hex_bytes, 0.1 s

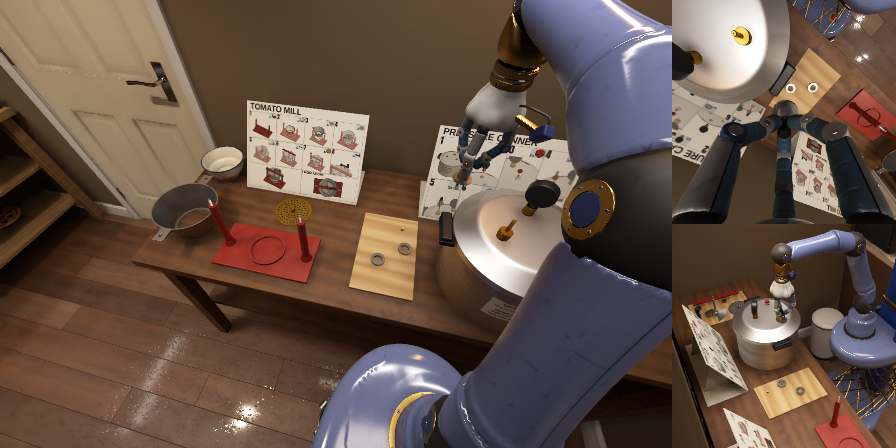R 264 344 436, 0 100 1, -99 0 15, 11, tips 0 -12 147, 11 7 146, -13 8 147. Base. Camera 734, 0 78 63, 100 0 0

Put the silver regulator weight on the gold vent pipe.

8657607E67F6806714FFF800800800800800800800800800800800800
